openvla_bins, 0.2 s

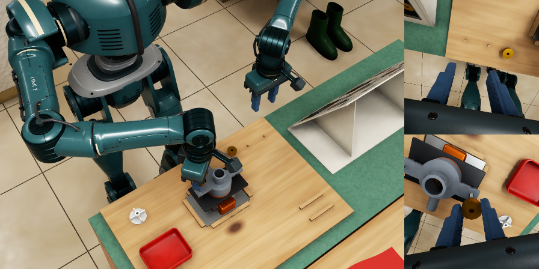R -7 106 1078, 0 58 81, -29 78 -56, 26. L 161 -86 1209, 0 58 81, -83 46 -33, 44. Base. Camera 1103, 0 -58 -81

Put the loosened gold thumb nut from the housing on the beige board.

108 119 129 128 142 147 37 128 128 128 128 128 128 102 128 128 128
